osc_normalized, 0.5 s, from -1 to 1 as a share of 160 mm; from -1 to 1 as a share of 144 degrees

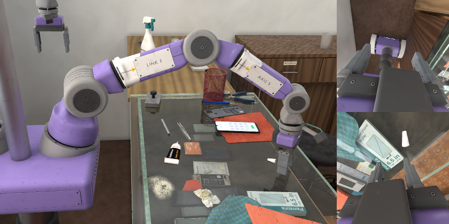R -17 -756 23, -4 -5 -100, 77 -64 0, 46. L 494 -2 239, 0 0 -100, 0 -100 0, 94. Camera -813 -292 627, 88 -11 -45, -11 -99 3

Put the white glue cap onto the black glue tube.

[0.189, 0.054, 0.077, 0.000, 0.000, 0.000, 0.02, 0.000, 0.000, 0.000, 0.000, 0.000, 0.000, -1.00]
